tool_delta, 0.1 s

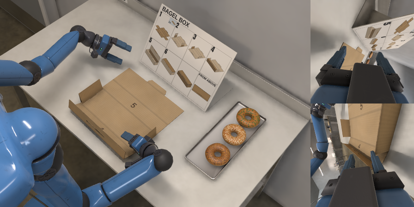R -96 1262 744, -55 52 66, 51 83 -23, 50. L -138 1265 1194, 87 47 -12, 47 -88 -6, 94. Base. Camera 1356, 0 81 59, 100 0 0

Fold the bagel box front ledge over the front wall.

R497501500500500500501 L500500500
